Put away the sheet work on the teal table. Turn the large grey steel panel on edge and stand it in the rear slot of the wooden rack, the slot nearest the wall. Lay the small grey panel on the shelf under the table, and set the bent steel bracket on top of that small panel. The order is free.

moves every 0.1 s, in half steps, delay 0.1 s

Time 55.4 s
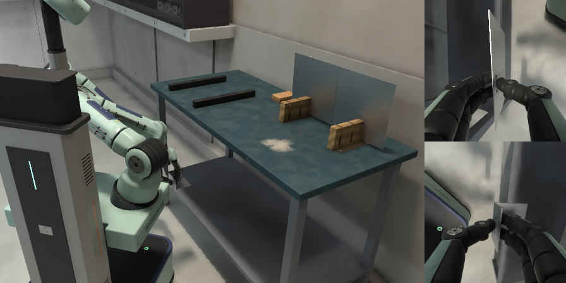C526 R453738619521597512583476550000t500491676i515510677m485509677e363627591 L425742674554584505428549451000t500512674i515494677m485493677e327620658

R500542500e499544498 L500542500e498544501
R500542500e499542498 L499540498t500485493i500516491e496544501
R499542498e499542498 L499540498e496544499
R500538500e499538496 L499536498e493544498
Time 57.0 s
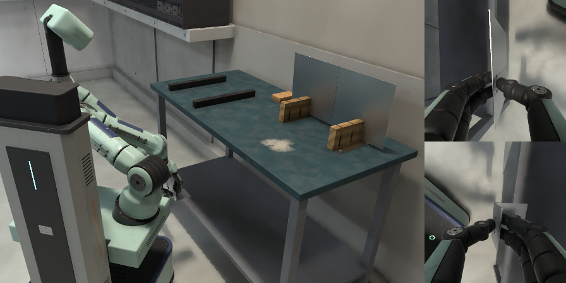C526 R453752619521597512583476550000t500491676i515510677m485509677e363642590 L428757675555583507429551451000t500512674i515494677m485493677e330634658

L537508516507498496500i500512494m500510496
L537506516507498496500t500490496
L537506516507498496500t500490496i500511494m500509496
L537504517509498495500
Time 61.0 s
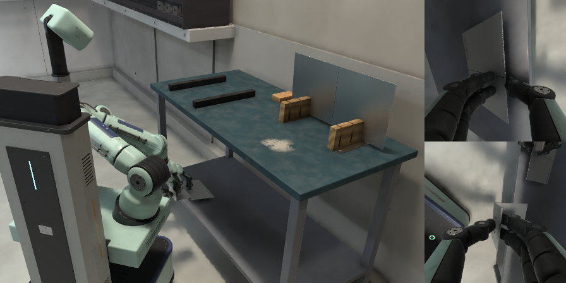C526 R453752619521597512583476550000t500491676i515510677m485509677e363642590 L464793692548585522424553462011t500524679i515491677m485490678e367674661

L506500498490500522500t500497498i500498500m500499499
L506500498491500524500t500498497i500492500m500493499
Rm500482491 L506502498491500524500t500501496i500487500m500487499
L506502500492500520500t500504496i500482500m500483499
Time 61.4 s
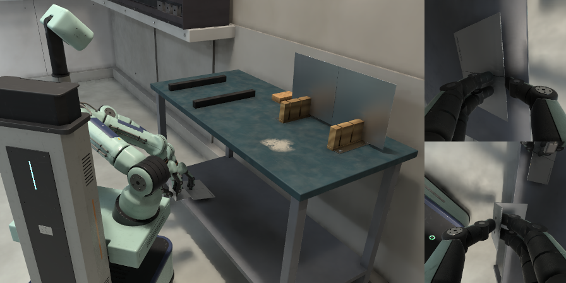C526 R453752619521597512583476550000t500491676i515510677m485509677e363641590 L465793692535592517417539460020t500526677i515483677m485483677e373676659

L506500500492500515500t500509497i500484501m500486501
L504498501495500510500t500511499i500489501m500489501
Lt500511501i500491501m500491501
L500496500t500510502i500491501m500490501
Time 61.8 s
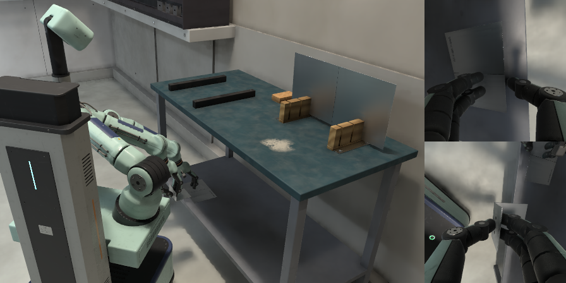C526 R453752619521597512583476550000t500491676i515510677m485509677e363641590 L466793692528595513414531459047t500537675i515467678m485467678e376680657

L502496499t500510501i500490500m500489500
L500496500t500509501i500490500m500490500
L497498499t500505500
L492498496t500501500
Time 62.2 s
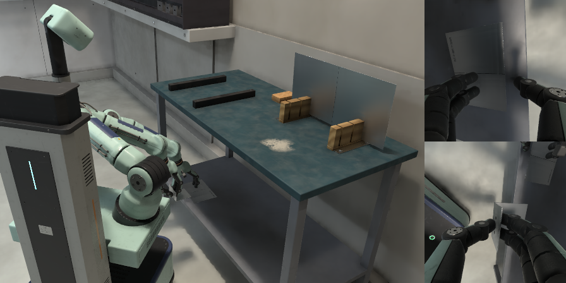C526 R453752619521597512583476550000t500491676i515510677m485509677e363641590 L466793692528595513414531459069t500548677i515456678m485456678e376679657

L492500494
L492502496
hold
hold
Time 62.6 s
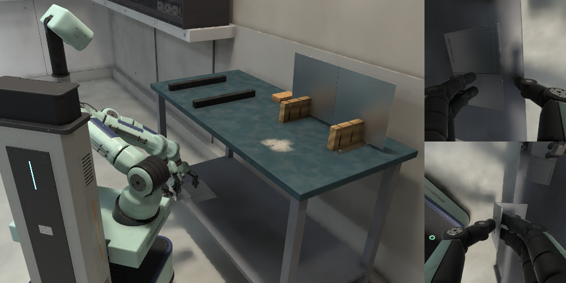C526 R453752619521597512583476550000t500491676i515510677m485509677e363641590 L465793691528595513414531459070t500547676i515455678m485455678e375678658

hold
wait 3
L495488497
L486474494
L465460497
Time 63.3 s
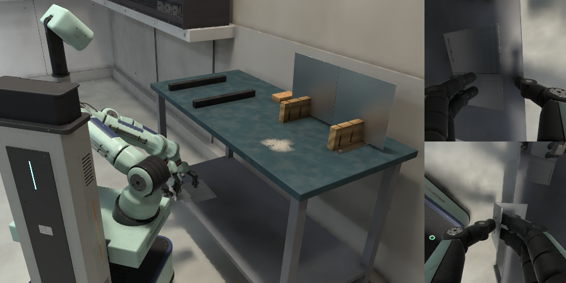C526 R453752619521597512583476550000t500491676i515510677m485509677e363641590 L464791691528595513414531459070t500547676i515455678m485455678e373675659

R501500502 L446452501
R501510515 L423450510
R502522533 L411456516
R505540559501502497500 L401464526
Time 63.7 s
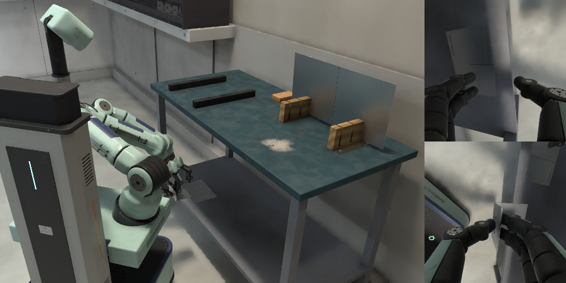C526 R453753621521597512583476550000t500491676i515510677m485509677e364644592 L451782691528595514415532459070t500547676i515455678m485455678e360663662

R507552580 L403466531
R506560590501500497500e513568546 L404470540
R507560592e517570545 L403474544
R507562592503498497500e520568542 L404476548
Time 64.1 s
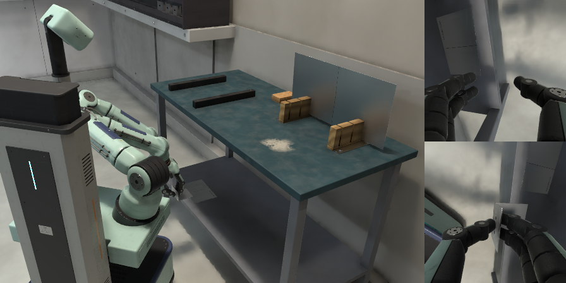C526 R454764638522597512583475549000t500491676i515510677m485509677e366657602 L431775698528595514415532459070t500547676i515455678m485455678e342656664

R509560594e521564539 L404476548
R510556596 L407474549
R516552596504500499500 L410478546
R525542597 L431484535
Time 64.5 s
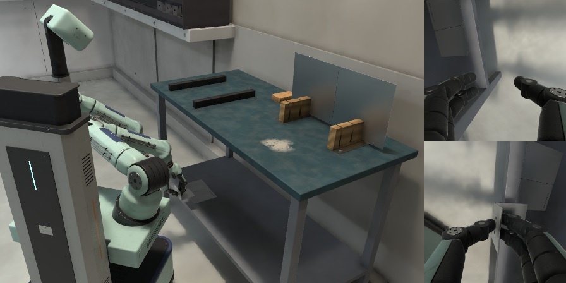C526 R456777657523596513583474549000t500491676i515510677m485509677e373669611 L411770708528595514414531459070t500547676i515455678m485455678e324655664

R534534598e553546548 L453488524e453514498
R540528598502500499500e568530554 L476494512e470514499
R542528596e579516556
R540528584e572520546
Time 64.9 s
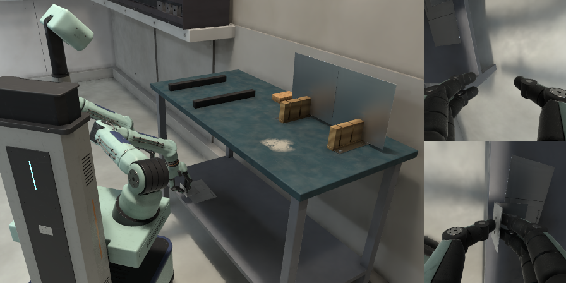C526 R463785677524596512583473549000t500491676i515510677m485509677e387676622 L402768712528595513414531459070t500547676i515455678m485455678e317656664

R534532565
R525536538e543526524
R517530520e535502518
R510522505
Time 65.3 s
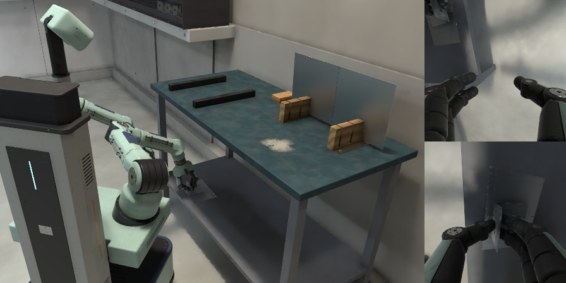C526 R469792689524596513583473549000t500491676i515510677m485509677e397680628 L403768712528595513414531459070t500547676i515455678m485455678e318657664

R503512503
hold
hold
hold
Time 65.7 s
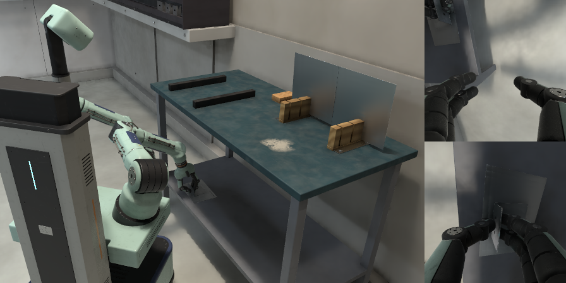C526 R470794689524596514583473549000t500491676i515510677m485509677e398680629 L403768712528595513414531459070t500547676i515455678m485455678e318657664

R500502500t500515493i500487494m500486493
Rt500505498i500496498m500495498
Rt500499500i500501500m500501500
hold
